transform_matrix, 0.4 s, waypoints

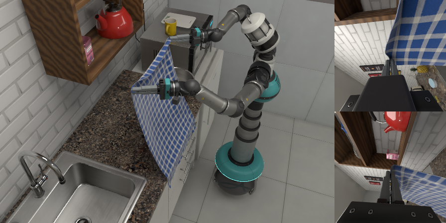R 456 282 1445, 81 58 5, 4 3 -100, 2. L 460 691 1442, 89 46 3, 3 1 -100, 2. Camera 8 1523 2241, 25 -67 -70, -93 -36 0
right matrix: 0.579 0.038 0.815 0.456 -0.815 0.028 0.578 0.282 -0.001 -0.999 0.047 1.445; gripper: 0.002
left matrix: 0.464 0.029 0.885 0.460 -0.886 0.011 0.464 0.691 0.004 -1.000 0.031 1.442; gripper: 0.002

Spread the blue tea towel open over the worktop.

right matrix: 0.594 0.051 0.803 0.432 -0.804 0.043 0.593 0.282 -0.004 -0.998 0.066 1.481; gripper: 0.000
left matrix: 0.482 0.047 0.875 0.435 -0.876 0.020 0.482 0.692 0.005 -0.999 0.051 1.478; gripper: 0.000
